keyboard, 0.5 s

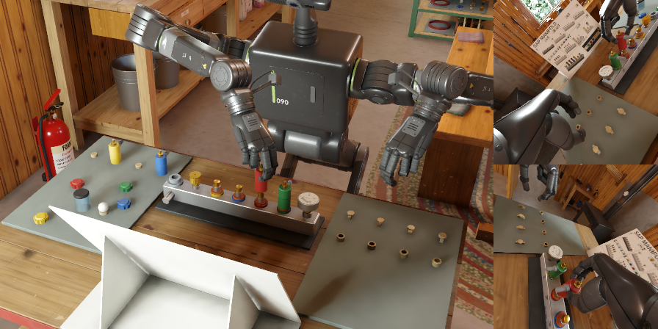R 33 754 1102, 2 100 -4, 47 -5 -88, 21, tips 15 29 124, 23 65 125, 6 65 125, -10 43 56, -22 42 50. L 322 734 1058, 0 100 0, 70 0 71, 29, tips 15 -25 124, 23 -68 125, 6 -69 125, -10 -40 66, -22 -39 60. Base. Camera 896, 0 56 83, 100 0 0

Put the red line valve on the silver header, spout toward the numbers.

R> f12 k1 x14 L> x1
